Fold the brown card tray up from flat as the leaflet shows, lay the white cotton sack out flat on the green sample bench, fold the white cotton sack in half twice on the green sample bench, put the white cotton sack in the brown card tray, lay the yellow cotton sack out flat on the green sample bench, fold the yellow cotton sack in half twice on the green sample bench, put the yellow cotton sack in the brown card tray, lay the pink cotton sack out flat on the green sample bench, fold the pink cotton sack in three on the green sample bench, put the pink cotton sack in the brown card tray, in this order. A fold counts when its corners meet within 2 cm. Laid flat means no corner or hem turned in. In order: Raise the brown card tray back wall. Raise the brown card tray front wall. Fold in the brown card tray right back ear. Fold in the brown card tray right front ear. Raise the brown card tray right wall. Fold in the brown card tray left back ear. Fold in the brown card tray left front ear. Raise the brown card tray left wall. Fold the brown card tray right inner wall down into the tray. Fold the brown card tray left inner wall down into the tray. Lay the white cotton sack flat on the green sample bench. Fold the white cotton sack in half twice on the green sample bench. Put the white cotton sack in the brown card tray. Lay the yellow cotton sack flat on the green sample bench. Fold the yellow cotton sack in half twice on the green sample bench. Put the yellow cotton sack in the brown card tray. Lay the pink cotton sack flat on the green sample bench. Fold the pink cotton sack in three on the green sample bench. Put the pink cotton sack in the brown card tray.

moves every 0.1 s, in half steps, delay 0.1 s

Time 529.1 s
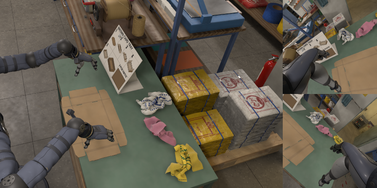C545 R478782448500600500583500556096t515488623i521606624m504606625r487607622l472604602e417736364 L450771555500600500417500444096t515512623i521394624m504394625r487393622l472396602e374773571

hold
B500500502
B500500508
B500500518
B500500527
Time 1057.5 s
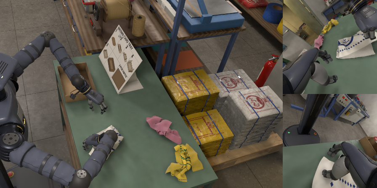C545 R467851478501600503410500543052t515513625i524580626m506580626r490540566l478539559e464784399 L469829535513599495406514532047t516485625i524423626m506423625r490460566l479461560e389757602

hold
R500502500
R500506500
R500508500
R500510500
Ri500501500
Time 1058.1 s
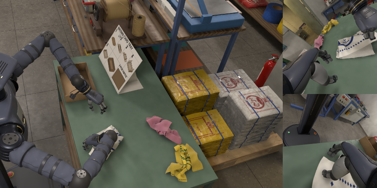C545 R467851478501600503410500543052t515513625i524580626m506580626r490540566l478539559e464784399 L469829535513599495406514532047t516485625i524423626m506423625r490460566l479461560e389757602

R502510499
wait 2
Rt500505500i500495500m500494500
hold
R500508500m500494500
Rt500505500i500494500m500494500
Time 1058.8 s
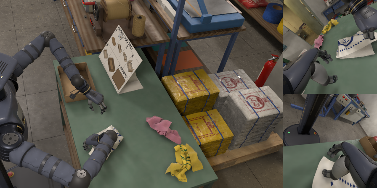C545 R467851478501600503410500543046t515515625i524578626m506575626r490540566l478539559e464784399 L469829535513599495406514532047t516485625i524423626m506423625r490460566l479461560e389757602

Ri500494500m500494500
R501506497t500505500i499494500m500494500
Rt500505500i499493500m500494500
Rt500505500i500493500m500494500
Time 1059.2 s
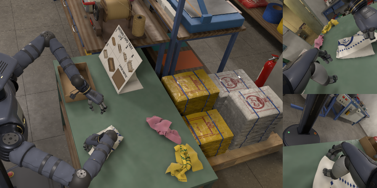C545 R467851478501600503410500543036t515519625i524573626m506567626r490540566l478539559e464784399 L469829535513599495406514532047t516485625i524423626m506423625r490460566l479461560e389757602

Rt500505500i500493500m500494500
R500508500t500505500i500493500m500494500
Rt500506500i500493500m500494500
Rt501506499i500492499m500494499
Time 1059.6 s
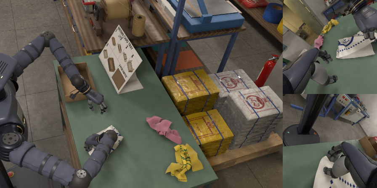C545 R467851478501600503410500543025t514523625i524566626m506560626r490540566l478539559e464784399 L469829535513599495406514532047t516485625i524423626m506423625r490460566l479461560e389757602

Rt501507500i500492499m500493499
R501510497i500493499m500493499
Rt500505500i500495500m500495500
Rt500506500i500495500m500494500
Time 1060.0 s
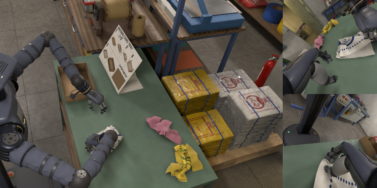C545 R467851478501600503410500543013t515528625i524558625m506554626r490540566l478539559e464784399 L469829535513599495406514532047t516485625i524423626m506423625r490460566l479461560e389757602

R499508498t501507500i499495500m500494500
Rt501502500i499494500m500494499
R500508500t501501499i500494499
Rt501504499i500497499
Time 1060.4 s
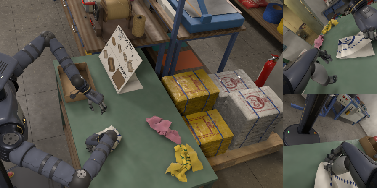C545 R467851478502600503410500543003t514531625i524551626m506548626r490540566l478539559e464784399 L469829535513599495406514532047t516485625i524423626m506423625r490460566l479461560e389757602

Rt501509498i499498499m500497498r500500499
Rt501513497i499498499m499496497r500500497l501500498
R499508498t501514497i499497499m499494497
Ri499496498m499494497r500500497l501501497
Rr500500497
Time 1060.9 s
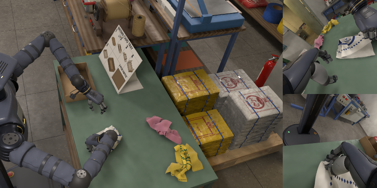C545 R467851478502600503410500543000t515533624i524550625m506548626r490540564l479539558e464784399 L469829535513599495406514532047t516485625i524423626m506423625r490460566l479461560e389757602

R497510499t501513496r500500497l501500498
Rr500500497l500500498
Rr500500497l500500498
R499508498l500500498
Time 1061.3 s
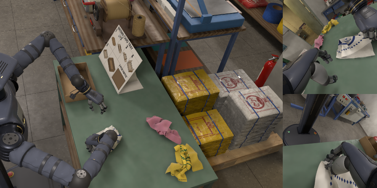C545 R467851478502600503410500543000t515534625i524550625m507548626r490540560l479540555e464784399 L469829535513599495406514532047t516485625i524423626m506423625r490460566l479461560e389757602

Rr500501498l500501498
Rl500501498
hold
Rr499501499l500501499
Rt502516495i498494498m499491495
Rt502523491i497490496m498488493r499502499
R499506498t503525491
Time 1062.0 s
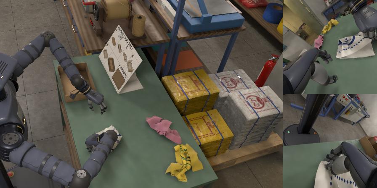C545 R467851478502600503410500543000t515534625i524550625m508548626r490541557l478541551e464784399 L469829535513599495406514532047t516485625i524423626m506423625r490460566l479461560e389757602

R501504497
R504498494i497490496
R512480487m497487493
R521462480t502525490
R529450474
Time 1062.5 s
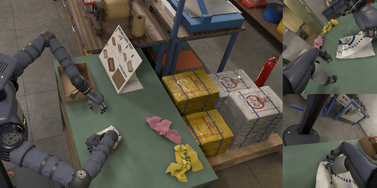C545 R469849477501600503410500543000t515535625i524548625m507549626r490543556l478542551e464784398 L469830535513599495406514532047t516485625i524423626m506423625r490460566l479461560e389757602

R529448474
R524458477
R517470485
R508484494m499487492
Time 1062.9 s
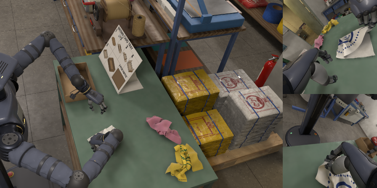C545 R474839472501600503410500543000t515535625i524548625m506548626r490543556l478542551e463780394 L469829535513599495406514532047t516485625i524423626m506423625r490460566l479461560e389757602

hold
R500500500
hold
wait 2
R505496493500508500500e498488492
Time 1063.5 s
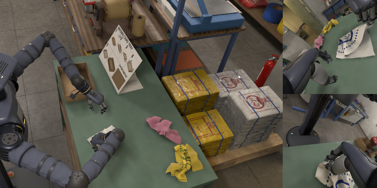C545 R476837471501600503410500543000t515535625i524548625m506548626r490543556l478542551e463779394 L469829535513599495406514532047t516485625i524423626m506423625r490460566l479461560e389757602

R514490484500518500500e493486481
R521484476498528501500
R527480468498536501500
R529480465498540501500
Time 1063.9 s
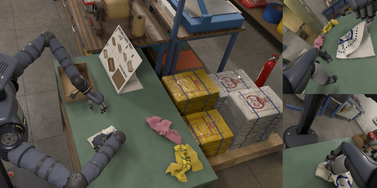C545 R478835468501600502415500553000t515535625i524548625m506548626r490543556l478542551e461777390 L469829535513599495406514532047t516485625i524423626m506423625r490460566l479461560e389757602

R529478465498540501500 L499500498
R527482466498540501500 L501502493
R525488465498540501500 L500506482499500498500
R520500465500540500500 L500512460500500496500
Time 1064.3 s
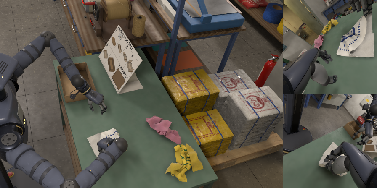C545 R485831460500600500435500576000t515535625i524548625m506548626r490543556l478542551e456776382 L469830534513599495406514532047t516485625i524423626m506423625r490460566l479461560e390757602

R515512463500538500500 L500518437499500494500
R512518462500538500500e466496459 L500522426498500492500
R512520462500540500500 L499522424497500490500
R512520462500540500500 L499522424495500491500
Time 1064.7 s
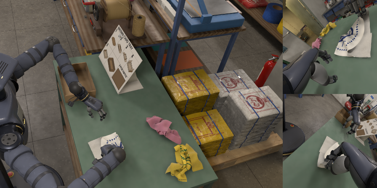C545 R488832452500600500461500592000t515535625i524548625m506548626r490543556l478542551e449775373 L469833522517598494407519532047t516485625i524423626m506423625r490460566l479461560e397764598

R510520463500538500500 L500524426496500493500e546544463
R512518462500538500500 L500524426498500492500e546540454
R512518462500538500500 L500522426497500490500e543538453
R510516470499530498500 L500516439498500492500e532538461
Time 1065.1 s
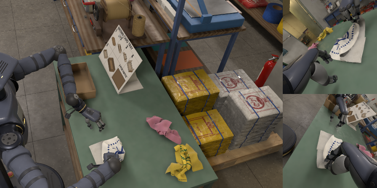C545 R491836444500600500489500599000t515535625i524548625m506548626r490543556l478542551e442775366 L469838506523597492408525531047t516485625i524423626m506423625r490460566l479461560e407774590

R505510479499522498500 L500512460e520528474
R502506490500512500500 L499508480499500498500e511514486
L499502494499500498500
hold
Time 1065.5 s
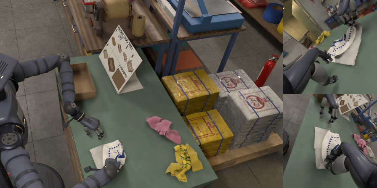C545 R492839439500600500507500600000t516535625i524548625m506548626r490543556l478542551e437775362 L469841496527596491409528531047t516485625i524423626m506423625r490460566l479461560e412780583

hold
hold
R500500496500504500500 L504504482500508500500
R502502490500510500500 L509506460500516500500
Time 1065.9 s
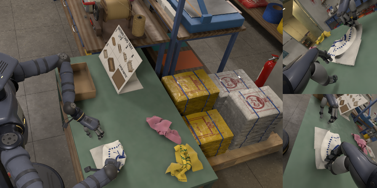C545 R492839439500600500507500600000t516535625i524548625m506548626r490543556l478542551e437775362 L469841495527596490410529532047t516485625i524423626m506423625r490460566l479461560e412780583

R502504481500518500500 L514510435500526500500e529494460
R502504477500522500500 L517512419500532500500
R503504480500518500500 L515514432500526500500
R503502487502512499500 L509518455500518500500
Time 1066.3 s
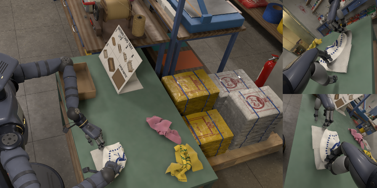C545 R493840435500600500520500598000t516535625i524548625m506548626r490543556l478542551e434775360 L472843481525596486418529549047t516485625i524423626m506423625r490460566l479461560e417779575

L503522479
R498500501500502500500 L500522496
L500518500497500499500
R501500497500502500500 L501512502
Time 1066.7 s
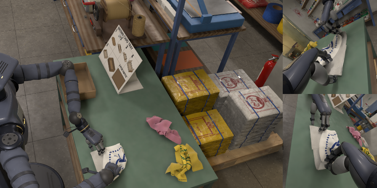C545 R493840434500600500524500597000t516535625i524548625m506548626r490543556l478542551e432775359 L473848477524596484420529553047t516485625i524423626m506423625r490460566l479461560e420782571

R500502487500506500500 L501504506500500500500
R499508476500512500500 L502506513t499499500
R498512465500520500500 L502504517
R499512458500524500500 L503504523
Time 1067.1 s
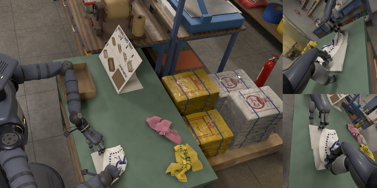C545 R493841430500600501530500595000t516535625i524548625m506548626r490543556l478542551e430775357 L473849478524596484421529553044t517482624i524423626m506423625r490460566l479461560e419784571

R499512458500524500500 L502502526t497502500e492492515
R497512463497522499500 L503502528t497503500
R499510476500518500500 L507502532t497504500
R498506487500514500500 L510502537t498504500
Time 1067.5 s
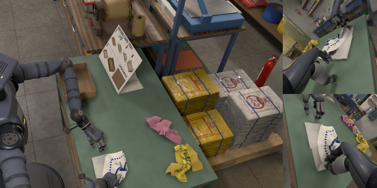C545 R492844422500600500546500589000t516535625i524549625m506548626r490543556l478542551e423774354 L474849483524596484421529553044t515481624i524423626m506423625r490460566l479461560e417782575

R498506492500514500500 L514504540t498504500
R499506494500514500500 L514504540t499504500
R499504494500514500500 L511504539
R499504494500514500500 L511504539t499505500
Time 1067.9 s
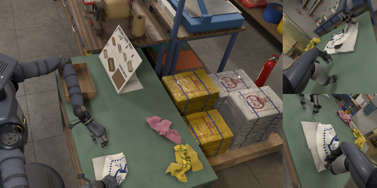C545 R492845420500600500556500583000t516535625i524549625m506548626r490543556l478542551e421774352 L477849491524596484420529553045t515482624i524423626m506423625r490460566l479461560e415780579

R499504494500514500500 L512504541
R499504494500512500500 L512504541
R499504494500512500500 L514504540
R499506494500514500500 L514504540t498504501e489484514
